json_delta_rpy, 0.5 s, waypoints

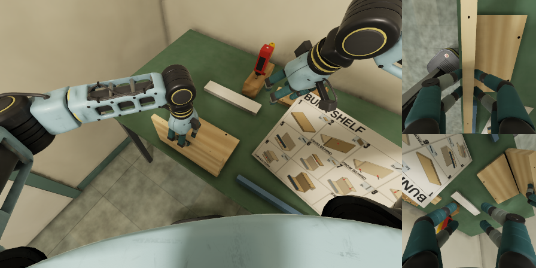R 408 -262 316, 34 5 -94, -15 99 0, 41, tips 19 -28 131, 19 28 131, -19 28 131, -19 -28 131. L 401 -1 157, -2 1 -100, 73 -68 -2, 10, tips 18 12 130, 19 -14 130, -19 -14 131, -19 12 131. Base. Head -8 60. Camera 120 -11 660, 49 -7 -87, -14 -99 0

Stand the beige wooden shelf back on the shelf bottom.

{"right": {"position": {"x": -0.2, "y": 0.0, "z": 0.1}, "grip": 0.37, "index": {"index_x": 0.0, "index_y": 0.0, "index_z": -0.1}, "middle": {"middle_x": 0.0, "middle_y": 0.3, "middle_z": 0.1}, "ring": {"ring_x": 0.0, "ring_y": -0.2, "ring_z": 0.0}}, "left": {"position": {"x": 6.4, "y": -3.7, "z": -1.9}, "rotation": {"roll": 0.0, "pitch": -0.8, "yaw": 0.5}, "grip": 0.00, "thumb": {"thumb_x": -0.1, "thumb_y": -29.4, "thumb_z": -17.4}, "index": {"index_x": 0.0, "index_y": 46.6, "index_z": -41.6}, "middle": {"middle_x": 0.0, "middle_y": 48.0, "middle_z": -47.0}, "ring": {"ring_x": 0.0, "ring_y": -47.0, "ring_z": -46.0}}, "base": {"forward": 0.1, "left": 0.0, "turn_left": 0.0}, "head": {"pan": 0.2, "tilt": 0.0}}
